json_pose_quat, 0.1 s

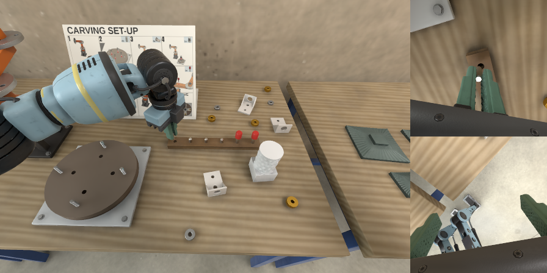R 253 -482 204, -1 0 -100, -58 -82 1, 110. L 567 101 58, 0 -1 -100, 87 -50 1, 9. Base. Head 0 50. Camera 209 -1 471, 64 0 -77, 0 -100 0
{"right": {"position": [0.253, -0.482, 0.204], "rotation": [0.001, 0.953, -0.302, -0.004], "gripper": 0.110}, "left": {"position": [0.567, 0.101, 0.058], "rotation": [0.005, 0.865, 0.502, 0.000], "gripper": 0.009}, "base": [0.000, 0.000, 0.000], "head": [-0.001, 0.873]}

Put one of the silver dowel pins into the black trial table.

{"right": {"position": [0.252, -0.482, 0.204]}, "left": {"position": [0.550, 0.132, 0.086], "rotation": [0.005, 0.865, 0.502, -0.001], "gripper": 0.000}, "head": [0.001, 0.873]}
